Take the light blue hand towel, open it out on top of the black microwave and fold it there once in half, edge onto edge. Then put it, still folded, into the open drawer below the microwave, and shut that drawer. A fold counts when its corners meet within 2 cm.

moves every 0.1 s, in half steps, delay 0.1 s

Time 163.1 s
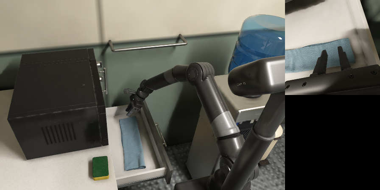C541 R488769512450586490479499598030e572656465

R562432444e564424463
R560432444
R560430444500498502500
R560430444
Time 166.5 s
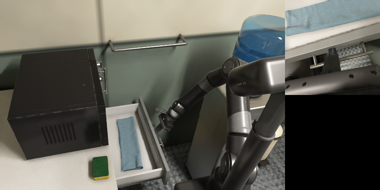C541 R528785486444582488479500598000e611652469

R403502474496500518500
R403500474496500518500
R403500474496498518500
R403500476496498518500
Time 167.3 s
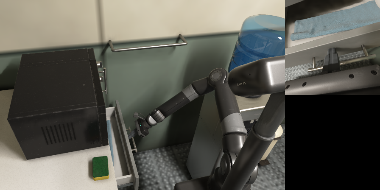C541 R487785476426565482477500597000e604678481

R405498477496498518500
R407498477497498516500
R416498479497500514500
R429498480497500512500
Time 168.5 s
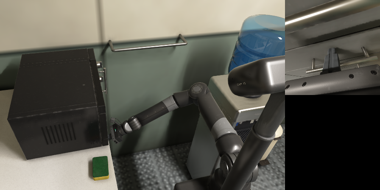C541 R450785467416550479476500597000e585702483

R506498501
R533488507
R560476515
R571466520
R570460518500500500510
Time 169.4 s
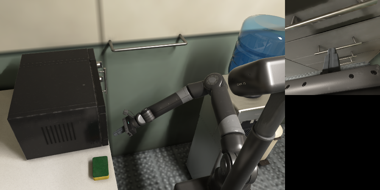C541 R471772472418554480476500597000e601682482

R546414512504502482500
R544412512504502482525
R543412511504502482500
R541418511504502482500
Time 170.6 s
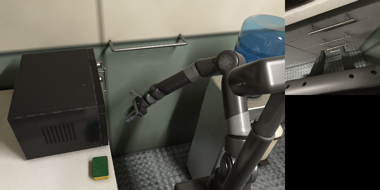C541 R486742476431571485479500598040e597635455

hold
hold
hold
hold
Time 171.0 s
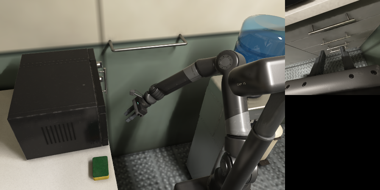C541 R486742476431571485479500598040e597635455

done
